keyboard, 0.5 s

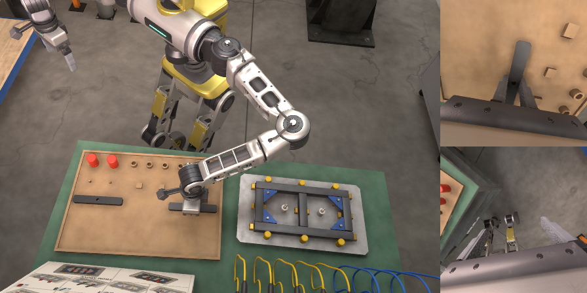R -461 806 804, 0 100 0, -75 0 66, 110. L -28 1008 387, 0 100 0, 4 0 100, 23. Base. Camera 1032, 5 85 52, 100 -6 0

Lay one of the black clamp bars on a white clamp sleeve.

L> d5 r32 x23
